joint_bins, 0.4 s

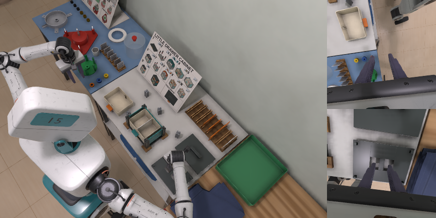R joints 95 80 -108 125 -96 79 56, 345 -348 52, 0 0 -100, -19 -98 0, 38. L joints 115 75 -90 119 -72 107 -54, 350 340 247, 0 0 -100, -98 18 0, 44. Torso joints 344. Base. Camera 30 -464 1402, 37 26 -89, 65 -76 5

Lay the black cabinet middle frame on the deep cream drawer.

119 124 124 123 121 118 128 75 128 128 128 128 128 128 128 88 128 128 128 128
